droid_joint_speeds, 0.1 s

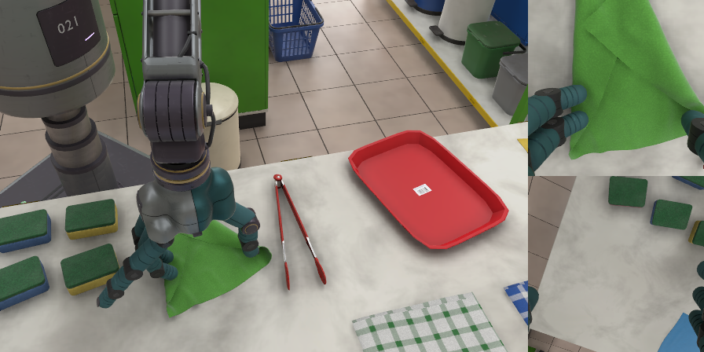R joints 43 26 3 97 -23 46 -96, 522 -663 276, 0 0 -100, 34 94 0, 202, tips 0 -119 232, 37 116 235, 0 116 235, -37 116 235. L joints -19 91 22 52 -50 58 -73, 728 -288 34, 0 -1 -100, 63 78 -1, 123, tips 0 102 232, 37 -50 235, 0 -49 234, -37 -164 207. Torso joints 236. Camera 1102 -658 797, -37 58 -72, 85 53 0

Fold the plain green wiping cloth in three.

[0.00, 0.00, 0.00, 0.00, 0.00, 0.00, 0.00, 0.00, 0.000, 0.000, 0.000, 0.000, 0.000, 0.000, 0.000, 0.000, 0.000, 0.000, 0.000, 0.000, -0.02, -0.11, 0.01, 0.09, 0.03, 0.04, 0.03, 0.39, 0.000, 0.000, 0.000, 0.000, 0.000, 0.000, 0.000, 0.000, 0.000, 0.000, 0.000, 0.000, 0.000]
